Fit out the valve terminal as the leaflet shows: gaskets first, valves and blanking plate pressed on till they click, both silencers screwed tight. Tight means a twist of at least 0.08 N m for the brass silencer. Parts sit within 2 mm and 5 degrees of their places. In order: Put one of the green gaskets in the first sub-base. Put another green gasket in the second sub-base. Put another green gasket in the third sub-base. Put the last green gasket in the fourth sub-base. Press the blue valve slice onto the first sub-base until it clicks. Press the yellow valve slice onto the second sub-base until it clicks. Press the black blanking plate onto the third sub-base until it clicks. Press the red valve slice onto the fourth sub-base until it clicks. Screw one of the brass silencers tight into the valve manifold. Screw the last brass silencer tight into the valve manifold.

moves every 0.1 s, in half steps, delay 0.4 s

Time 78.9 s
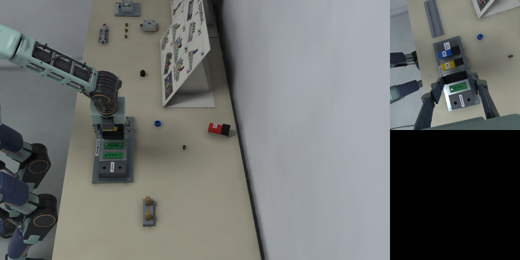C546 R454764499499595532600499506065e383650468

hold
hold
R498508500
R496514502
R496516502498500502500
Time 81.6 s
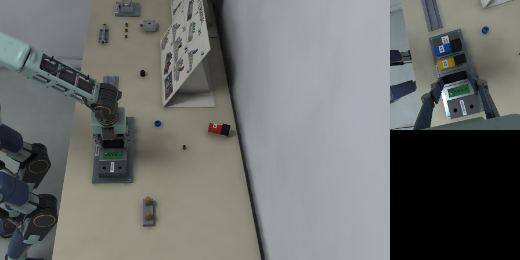C546 R453774500498595532600500507070e386654466

R504450500500502500500
R514440503498508502500
R529444510496516502500
R541468517494526502500
R551488519494534502467
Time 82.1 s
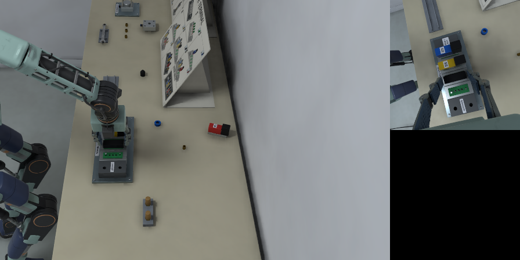C546 R453769500498595531600500506073e384651467

R557500519494536502500
R557502519494536502500
R555502521494536500500
R555504519494536498500
R557502519494536498500
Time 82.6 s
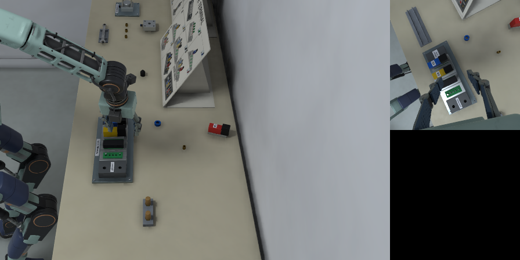C546 R465761503504596527598501481064e389647476

R557502521494536498500
R555502521496536498500
R557502521496536498500
R555502517496536496500
R555502519498536496500
